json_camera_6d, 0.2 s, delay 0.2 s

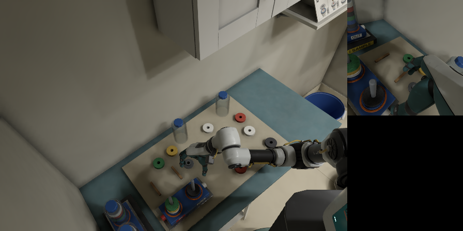R 78 207 1054, -5 80 60, -86 -34 38, 78, tips 15 0 125, 23 93 126, 6 93 125, -10 41 64, -21 39 59. Base. Camera 1965, -12 -59 -80
{"arm": {"position": [0.078, 0.207, 1.054], "rotation": [-0.510, 0.493, -0.705, -0.859, -0.340, 0.383], "gripper": 0.078, "thumb": [0.015, 0.000, 0.125], "index": [0.023, 0.093, 0.126], "middle": [0.006, 0.093, 0.125], "ring": [-0.010, 0.041, 0.064], "little": [-0.021, 0.039, 0.059]}, "base": [0.000, 0.000, 0.000]}

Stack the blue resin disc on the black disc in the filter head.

{"arm": {"position": [0.090, 0.176, 1.123], "rotation": [-0.725, 0.380, -0.575, -0.678, -0.540, 0.499], "gripper": 0.079, "thumb": [0.015, -0.001, 0.125], "index": [0.023, 0.093, 0.126], "middle": [0.006, 0.094, 0.125], "ring": [-0.010, 0.040, 0.066], "little": [-0.021, 0.039, 0.060]}, "base": [0.000, 0.000, 0.000]}
